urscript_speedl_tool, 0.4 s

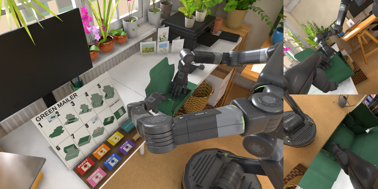R 261 829 941, 29 87 39, -54 49 -69, 29, tips 56 104 74, 27 143 97, 4 153 102, -18 145 97, -40 123 85. L 86 770 710, 32 87 39, -54 50 -68, 55, tips 15 -12 124, 21 -82 126, 4 -81 125, -12 -82 122, -27 -84 109. Base. Camera 1609, -1 69 72, 100 2 0

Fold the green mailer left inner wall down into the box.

speedl(in_tool([0.000, 0.000, 0.000, 0.00, 0.00, 0.00]), a=5) # right
rq_move(185) # right
set_thumb([0.000, 0.000, 0.000]) # right
set_index([0.000, 0.000, 0.000]) # right
set_middle([-0.002, 0.002, -0.001]) # right
set_ring([0.000, 0.000, 0.000]) # right
set_little([0.000, 0.000, 0.000]) # right
speedl(in_tool([-0.001, -0.021, 0.014, 0.00, 0.00, 0.00]), a=5) # left
rq_move(108) # left
set_thumb([0.000, 0.000, 0.000]) # left
set_index([0.000, 0.000, 0.000]) # left
set_middle([0.000, 0.000, 0.000]) # left
set_ring([0.000, 0.000, 0.000]) # left
set_little([0.000, 0.000, 0.000]) # left
set_base([0.000, 0.000, 0.000])
